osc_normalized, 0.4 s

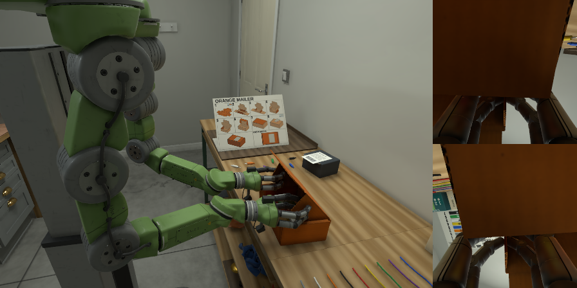R 532 -103 979, 99 -7 -7, 8 99 8, 1, tips 19 -8 146, 18 9 146, -18 8 146, -18 -8 146. L 535 85 976, 100 7 -7, -7 99 -8, 0, tips 19 6 146, 18 -5 146, -18 -5 146, -18 7 146. Base. Camera 194 -628 1464, 13 90 -42, 99 -15 -2

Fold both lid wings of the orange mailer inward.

[0.000, 0.000, 0.000, 0.000, 0.000, 0.000, 0.67, 0.000, -0.088, 0.007, 0.000, 0.071, 0.005, 0.000, 0.073, 0.006, 0.000, -0.091, 0.009, 0.000, 0.000, 0.000, 0.000, 0.000, 0.000, 1.00, 0.000, 0.000, 0.000, 0.000, 0.000, 0.000, 0.000, 0.000, 0.000, 0.000, 0.000, 0.000, 0.000, 0.000, 0.000]
